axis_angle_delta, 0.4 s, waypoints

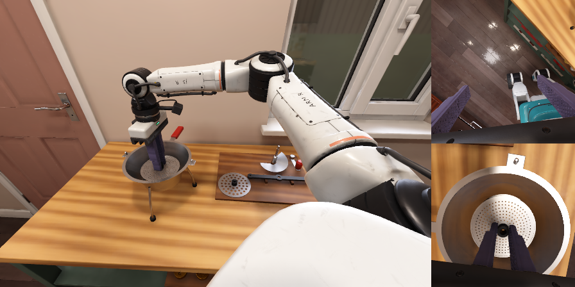R 541 -269 148, 0 0 -100, -51 86 0, 21. L 378 227 467, 0 0 -100, 0 -100 0, 128. Base. Head -50 34. Camera 128 -67 515, 54 -63 -56, -76 -65 0

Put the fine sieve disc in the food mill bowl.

right position: 0.0 0.0 -4.1; rotation: 0.61 -0.77 -0.19 0.2; gripper: 0.0
left position: 0.0 0.0 0.0
base: 0.0 0.0 0.0
